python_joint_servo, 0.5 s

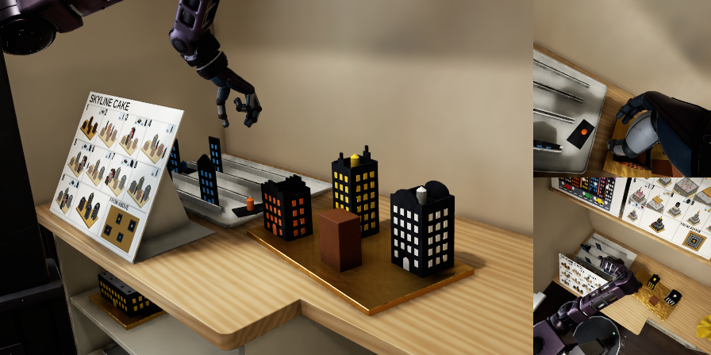R joints 47 124 -86 122 56 -60 118, 165 -553 213, 1 9 -100, -14 -99 -9, 33, tips 12 16 104, 20 62 105, 5 62 105, -9 34 55, -18 33 50. Torso joints 773. Base. Camera -976 -78 486, 86 -40 -31, -44 -89 -8
arm.servo_j([0.820, 2.157, -1.503, 2.136, 0.977, -1.053, 2.065])
arm.gripper.move(0.033)
arm.move_thumb(0.012, 0.016, 0.104)
arm.move_index(0.020, 0.062, 0.105)
arm.move_middle(0.005, 0.062, 0.105)
arm.move_ring(-0.009, 0.034, 0.055)
arm.move_little(-0.018, 0.033, 0.050)
torso.move(0.773)
base.move(0.000, 0.000, 0.000)

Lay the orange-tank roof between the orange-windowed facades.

arm.servo_j([0.821, 2.165, -1.500, 2.157, 0.969, -1.064, 2.079])
arm.move_thumb(0.013, 0.016, 0.104)
arm.move_little(-0.017, 0.033, 0.050)
base.move(0.006, -0.025, 0.018)
